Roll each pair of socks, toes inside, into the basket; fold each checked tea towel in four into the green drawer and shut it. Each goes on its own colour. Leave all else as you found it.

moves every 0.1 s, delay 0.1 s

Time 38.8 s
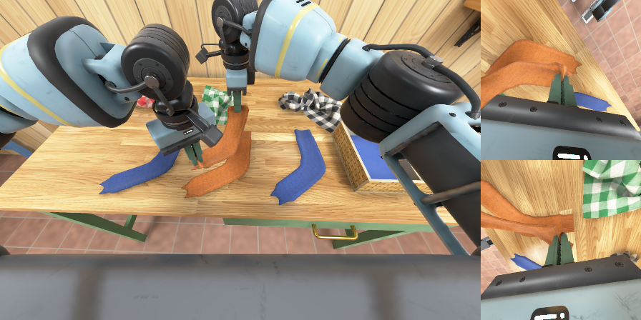C555 R500579353500600500499500600003e555534301 L476580306500600499418499443003e400537292 E500555

hold
hold
hold
R506504496500502500500 L503504497500502500500
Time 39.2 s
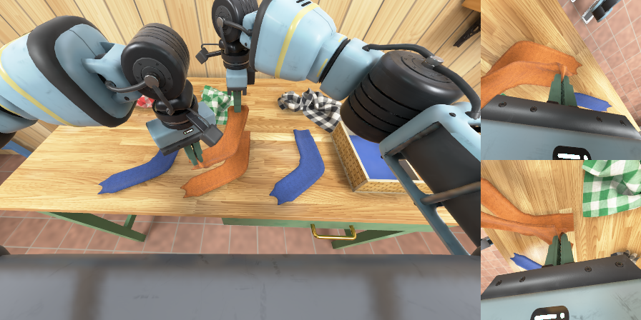C555 R500579353500600500499500600003e556534301 L476580306500600499418499443003e401537292 E500555

R512508491500503500500 L506509494500504500500
R514511489500504500500 L507510492500504500500
R512512489500504500500 L506509493500504500500
R511512490500504500500 L505509493501504500500
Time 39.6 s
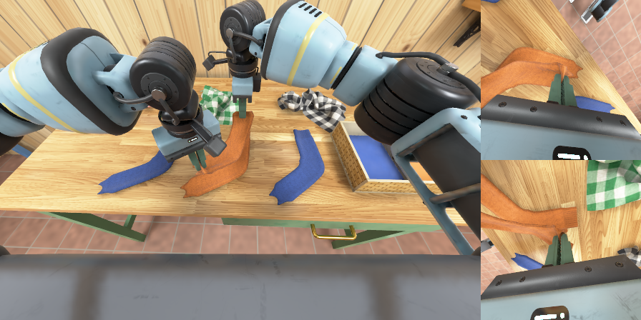C555 R504583349501600500504500600004e563537302 L478583303500600499415499448003e402538293 E500555

R512511491500504500500 L505510493501504500500
R512511491499504500500 L505510493500505500500
R510511492499503500500 L504511495500504500500
R505512495500502500500 L501512498
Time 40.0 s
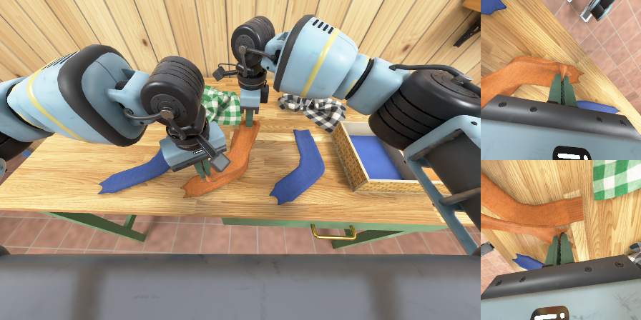C555 R509588345500600500509500600004e571540301 L480587300500600500412500453003e404541294 E500555

R500513499 L498512501500501499500
R494514503 L494513505
R490514506 L490514508
R488516508 L488516509
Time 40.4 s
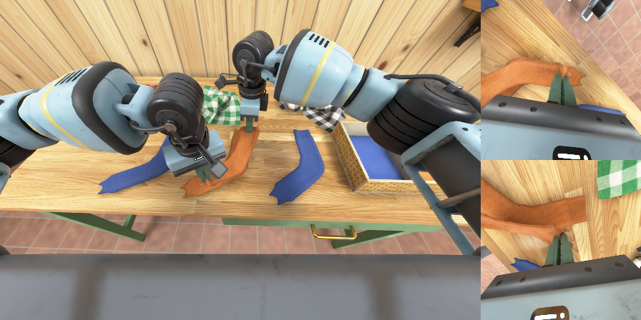C555 R508593345500600500510500599004e572543301 L479593301501600500411500455003e402544293 E500555

R488518509 L488517507
R491519507 L490518505
R493518505 L493517504
R495516504 L495517503
